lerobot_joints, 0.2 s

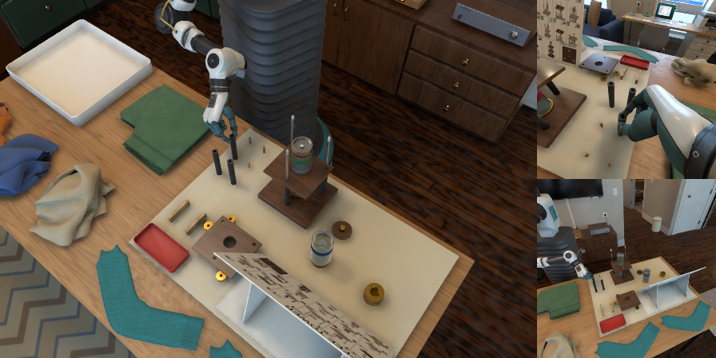R joints -20 33 118 -7 -67 103, 394 -399 114, 47 17 -87, 33 -94 0, 5, tips 15 32 124, 16 60 126, 6 44 67, -10 41 59, -21 39 53. Torso joints 417. Base. Camera 1237 -745 1199, -49 27 -83, 53 85 -3
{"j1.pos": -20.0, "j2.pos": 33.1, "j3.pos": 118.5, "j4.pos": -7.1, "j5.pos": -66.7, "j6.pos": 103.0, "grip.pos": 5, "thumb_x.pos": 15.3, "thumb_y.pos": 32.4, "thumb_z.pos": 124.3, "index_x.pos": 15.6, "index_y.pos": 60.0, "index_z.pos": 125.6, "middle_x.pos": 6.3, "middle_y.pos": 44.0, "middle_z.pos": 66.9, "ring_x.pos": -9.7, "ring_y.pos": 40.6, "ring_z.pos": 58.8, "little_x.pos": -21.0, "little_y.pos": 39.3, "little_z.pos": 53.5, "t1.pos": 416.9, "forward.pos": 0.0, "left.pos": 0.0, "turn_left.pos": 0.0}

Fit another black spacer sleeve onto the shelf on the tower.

{"j1.pos": -19.9, "j2.pos": 33.8, "j3.pos": 119.2, "j4.pos": -6.6, "j5.pos": -67.5, "j6.pos": 103.1, "grip.pos": 0, "thumb_x.pos": 16.2, "thumb_y.pos": 39.8, "thumb_z.pos": 122.2, "index_x.pos": 17.1, "index_y.pos": 51.6, "index_z.pos": 123.4, "middle_x.pos": 6.3, "middle_y.pos": 44.1, "middle_z.pos": 63.9, "ring_x.pos": -9.7, "ring_y.pos": 41.6, "ring_z.pos": 56.8, "little_x.pos": -20.7, "little_y.pos": 40.2, "little_z.pos": 52.3, "t1.pos": 416.9, "forward.pos": 0.0, "left.pos": 0.0, "turn_left.pos": 0.0}
